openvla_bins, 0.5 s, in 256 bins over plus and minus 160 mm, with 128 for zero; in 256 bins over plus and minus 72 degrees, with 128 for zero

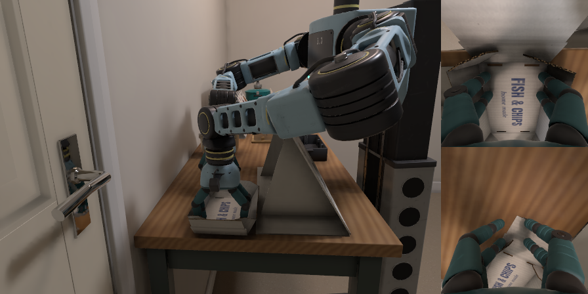R -6 93 906, -5 96 28, 96 -4 29, 30, tips 19 -23 131, 19 23 131, -19 23 131, -19 -24 131. L 4 160 708, 4 96 26, -99 0 16, 75, tips 19 46 132, 19 -46 131, -19 -46 131, -19 47 132. Base. Camera 359, -4 -96 -27

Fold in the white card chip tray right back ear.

134 139 83 127 129 124 70 128 128 128 128 128 128 128 128 128 128 128 127 128 128 128 128 128 128 101 128 118 128 128 143 126 128 141 127 128 110 127 128 128 128
